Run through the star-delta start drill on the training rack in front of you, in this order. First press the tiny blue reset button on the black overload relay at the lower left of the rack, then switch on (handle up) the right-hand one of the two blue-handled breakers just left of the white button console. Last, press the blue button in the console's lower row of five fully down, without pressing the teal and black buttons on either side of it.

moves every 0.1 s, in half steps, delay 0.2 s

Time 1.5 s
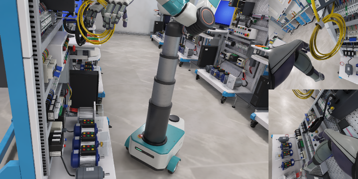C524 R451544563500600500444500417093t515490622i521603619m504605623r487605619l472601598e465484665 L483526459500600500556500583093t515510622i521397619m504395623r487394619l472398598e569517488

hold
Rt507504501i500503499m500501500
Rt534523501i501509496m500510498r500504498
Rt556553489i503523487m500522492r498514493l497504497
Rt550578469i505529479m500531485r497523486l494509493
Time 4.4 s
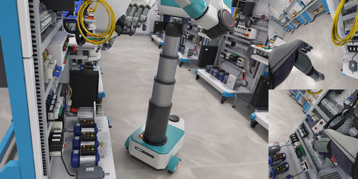C524 R463582541476595479436468430000t533578594i529610616m505529574r492526569l481528564e508534646 L502526450500600500556500583093t515510622i521397619m504395623r487394619l472398598e588517481

R478546411485510515500e542546396
R475542410485510515500e512534400
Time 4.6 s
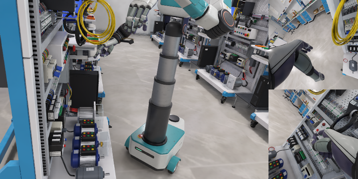C524 R461588531470592475436461434000t533578594i529610616m505529574r492526569l481528564e514541635 L502526450500600500556500583093t515510622i521397619m504395623r487394619l472398598e588517481

R471538408483510514500e483524400
R467534408483512514500e461516401 L500500500
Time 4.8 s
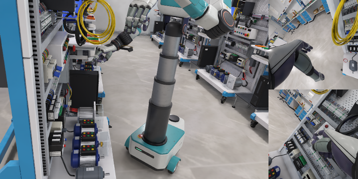C524 R458593517462587470436452440000t533578594i529610616m505529574r492526569l481528564e516545623 L502526450500600500556500583093t515510622i521397619m504395623r487394619l472398598e588517481

R467528408485510515500e439508402
R467524413486510516500e428498402
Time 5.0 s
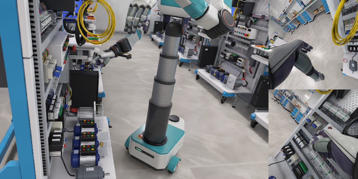C524 R455597507456583466436444447000t533578594i529610616m505529574r492526569l481528564e512547612 L502526450500600500556500583093t515510622i521397619m504395623r487394619l472398598e588517481

R470518430488508512500e443490411
R475512447491506509500
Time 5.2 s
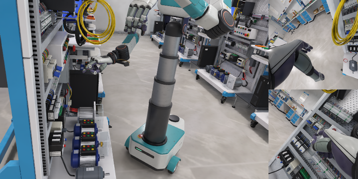C524 R451600496450578463438438452000t533578594i529610616m505529574r492526569l481528564e504547601 L502526450500600500556500583093t515510622i521397619m504395623r487394619l472398598e588517481

R487506470494504504500
R496502489
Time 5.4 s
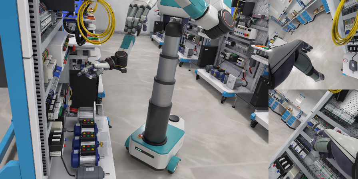C524 R448601491447575462439434455000t533578594i529610616m505529574r492526569l481528564e501545592 L502526449500600500556500583093t515510622i521397619m504395623r487394619l472398598e588517481

R500500500
hold
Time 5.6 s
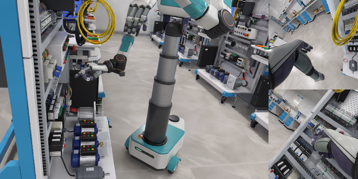C524 R447602489445574461440433457000t533578594i529610616m505529574r492526569l481528564e500545590 L502526449500600500556500583093t515510622i521397619m504395623r487394619l472398598e588517481

hold
R500502500 L502500501
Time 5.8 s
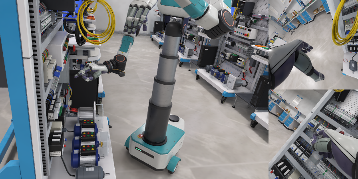C524 R447602489446574461439433457000t533578594i529610616m505529574r492526569l481528564e500545590 L502526450500600500556500583093t515510622i521397619m504395623r487394619l472398598e588517481

R499508502e497508501 L500506500e499510502
R502514501e498518504 L500516500e497522503
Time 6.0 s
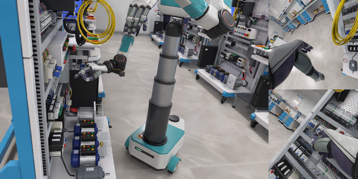C524 R447602489446574461439433457000t533578594i529610616m505529574r492526569l481528564e500545590 L502526450500600500556500583093t515510622i521397619m504395623r487394619l472398598e588517481

R502522501e498526504 L500524500e496530505
R500530500e499532502 L500528500e496536505
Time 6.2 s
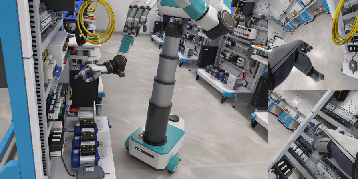C524 R447604489446574461439433457000t533578594i529610616m505529574r492526569l481528564e500547590 L502528449500600500556500583093t515510622i521397619m504395623r487394619l472398598e588520482

R500536500e500538500 L501536503e496544505
R500542500e500542500 L501544503e498548505
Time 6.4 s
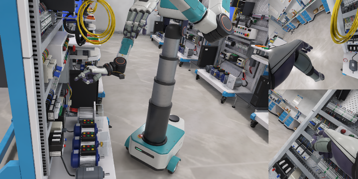C524 R447608489446574461439433457000t533578594i529610616m505529574r492526569l481528564e500550590 L502532449500600500556500583093t515510622i521397619m504395623r487394619l472398598e587523482

R500548500e498542495 L500548500e498550505
R500550500e498540495 L500548500e498550505
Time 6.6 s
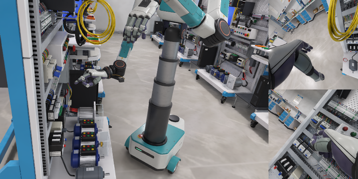C524 R447613489446574461439433457000t533578594i529610616m505529574r492526569l481528564e500555590 L502538450500600500556500583093t515510622i521397619m504395623r487394619l472398598e587529483

R500544500e498540499 L500544500e497546503
R502540501e499542502 L499542502e497546503
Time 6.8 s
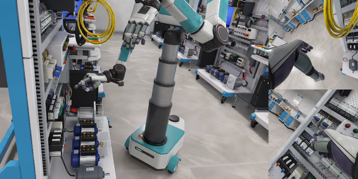C524 R447618489446574461439433457000t533578594i529610616m505529574r492526569l481528564e500559589 L502542449500600500556500583093t515510622i521397619m504395623r487394619l472398598e587535484

R501540503e499542502 L499540502e496546500
R499542502e499542502 L500540500e497546501
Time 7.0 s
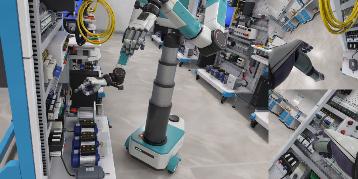C524 R447622489446574461439433457000t533578594i529610616m505529574r492526569l481528564e499564589 L502547449500600500556500583093t515510622i521397619m504395623r487394619l472398598e587540484

R500538500e499542502 L501538498e496544500
R500538500e499542502 L502540501e496544500
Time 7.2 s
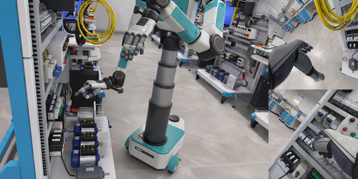C524 R447628489446574461439433457000t533578594i529610616m505529574r492526569l481528564e499569590 L502553449500600500556500583093t515510622i521397619m504395623r487394619l472398598e586545484

R499540502e499542502 L502538501e496544498
R500542500e499542502 L500542500e496546498
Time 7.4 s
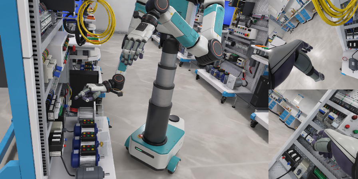C524 R447632489446574461439433457000t533578594i529610616m505529574r492526569l481528564e499573590 L502556449500600500556500583093t515510622i521397619m504395623r487394619l472398598e586550484

R502542501e500544500 L500544500e496548500
R502540501e499544502 L500540500e496546500
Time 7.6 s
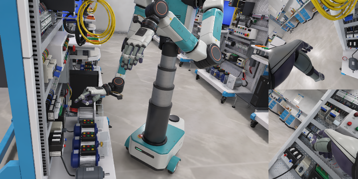C524 R447636489446574461439433457000t533578594i529610616m505529574r492526569l481528564e499578590 L502561449500600500556500583093t515510622i521397619m504395623r487394619l472398598e586555484

R500538500502500501500e498542504 L501536503e495544498
R500540500e499542502 L499540502e496546498
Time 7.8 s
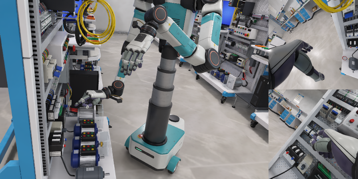C524 R448641489446574461439433457000t533578594i529610616m505529574r492526569l481528564e499583590 L502565449500600500556500583093t515510622i521397619m504395623r487394619l472399598e585561484

R500540500e499542502 L500542500e496546500
R502542501e499542502 L500542500e496546500
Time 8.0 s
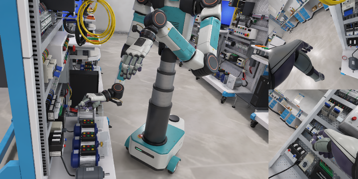C524 R447646489445575462440433456000t533578594i529610616m505529574r492526569l481528564e499588590 L502570450500600500556500583093t515510622i521397619m504395623r487394619l472398598e585566484

R500540500e499542502 L500538500e495546498
R500540500e498544504 L502540501e495546498
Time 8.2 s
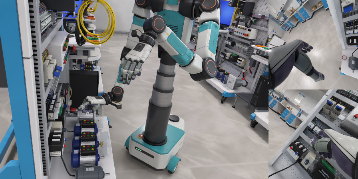C524 R448652489445575462440433456000t533578594i529610616m505529574r492526569l481528564e499593590 L502576449500600500556500583093t515510622i521397619m504395623r487394619l472398598e584571484

R500540500e498544504 L502542501e495548498
R502542501e498544504 L500542500e495548498
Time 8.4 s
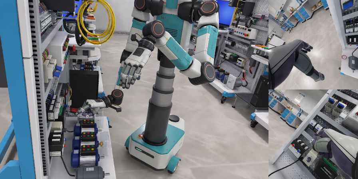C524 R447656489445575462439433456000t533578594i529610616m505529574r492526569l481528564e499597590 L502581449500600500556500583093t515510622i521397619m504395623r487394619l472398598e584576483

R499542502e499544502 L500542500e494548499
R500540500e499542502 L499540502e494548499
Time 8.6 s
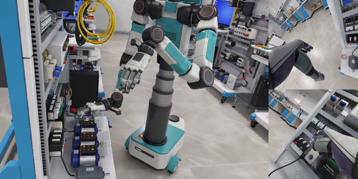C524 R448661489445575462439433456000t533578594i529610616m505529574r492526569l481528564e499602591 L502585449500600500556500583093t515510622i521397619m504395623r487394619l472398598e584582483

R500540500e499542502 L499540502e495546498
R500540500e499542502 L500540500501500498500e495546498
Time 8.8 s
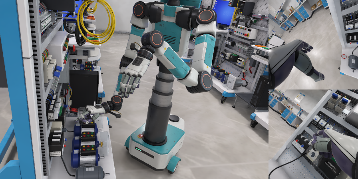C524 R448665489445575462439433456000t533578594i529610616m505529574r492526569l481528564e498607591 L502590450500600500556500583093t515510622i521397619m504395623r487394619l472398598e583587483

R500538500e498542504 L502538501e493546497
R500538500e498542504 L500538500500500500500e495548498
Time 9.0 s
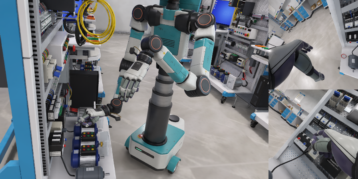C524 R448669489446575462439433456000t533578594i529610616m505529574r492526569l481528564e498612591 L502593450500600500556499583093t515510622i521397619m504395623r487394619l472398598e582592483

R499540502e498542504 L500538500e494548499
R500536500e498542504 L500536500e494548499
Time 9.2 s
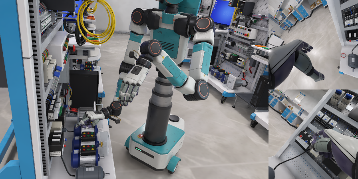C524 R448673489445575462440433456000t533578594i529610616m505529574r492526569l481528564e498617591 L502598450500600500556499583093t515510622i521397619m504395623r487394619l472398598e582598483

R500530500e499542506 L502530501e490546498
R500524500e501540507 L502524501e489542495
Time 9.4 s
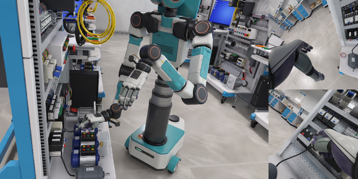C524 R448678489445575462440433456000t533578594i529610616m505529574r492526569l481528564e498622591 L502603449500600500556499583093t515510622i521397619m504395623r487394619l472398598e581603482

R500518500e500528504 L499518502e492530499
R498508499e500512500 Le495516502
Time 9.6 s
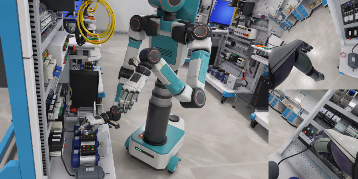C524 R447680489445575462439433456000t533578594i529610616m505529574r492526569l481528564e498626592 L502605449500600500556499583093t515510622i521397619m504395623r487394619l472398598e580608482

L500500500499500502500
hold
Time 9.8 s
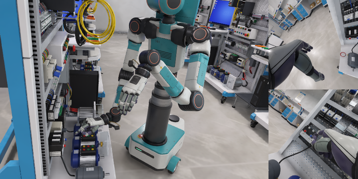C524 R447681489445574462440433457000t533578594i529610616m505529574r492526569l481528564e498628592 L502605450500600500556500583093t515510622i521397619m504395623r487394619l472398598e579609482

hold
R502502501498500499500
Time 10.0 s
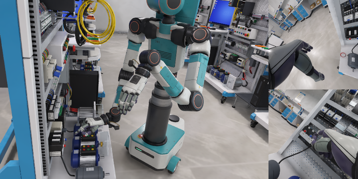C524 R447681489445574462440433456000t533578594i529610616m505529574r492526569l481528564e498628592 L502606450499600500556500583093t515510622i521397619m504395623r487394619l472398598e579610482

hold
R499502497
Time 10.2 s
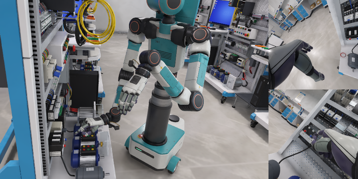C524 R447681489446574461439433457000t533578594i529610616m505529574r492526569l481528564e498628592 L502606450500600500556500583093t515510622i521397619m504395623r487394619l472398598e579610482

R495508487
R490516478
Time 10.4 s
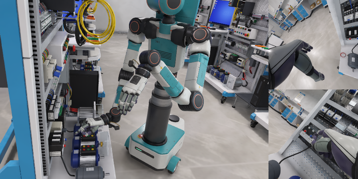C524 R447682488446574461439433457000t533578594i529610616m505529574r492526569l481528564e498628592 L502606450500600500556500583093t515510622i521397619m504395623r487394619l472398598e579610482

R481520474
R477516474
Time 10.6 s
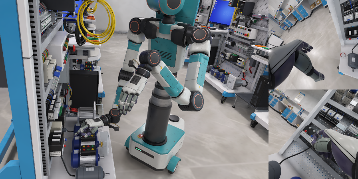C524 R446684485446574461439433457000t533578594i529610616m505529574r492526569l481528564e497627588 L502606450500600500556500583093t515510622i521397619m504395623r487394619l472398598e579610482

R475510482
R476504489
